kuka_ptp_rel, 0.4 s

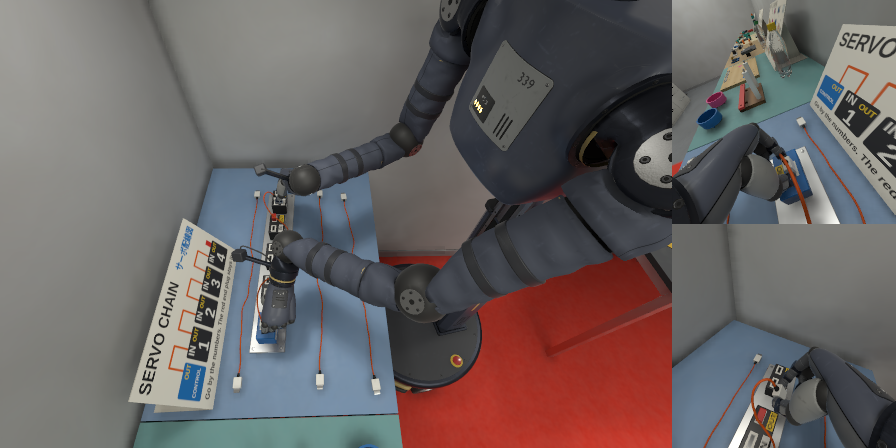R joints 7 6 -21 92 -35 -96 125, 489 -265 851, 40 -7 -92, -19 -98 -1, 6, tips 15 33 124, 15 62 126, 7 45 64, -10 42 57, -22 42 52. L joints 37 -2 -64 49 -4 -87 143, 568 83 788, 31 -5 -95, -14 -99 1, 4, tips 16 -33 124, 16 -61 126, 7 -45 63, -10 -43 56, -22 -42 51. Torso joints 839. Base. Camera 471 370 1560, -15 -57 -81, -98 22 2

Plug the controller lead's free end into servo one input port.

R: GRIP(0.0)
L: PTP_REL {A1 0.08, A2 0.54, A3 0.22, A4 0.72, A5 0.12, A6 -0.23, A7 -0.38}
L: GRIP(0.0)
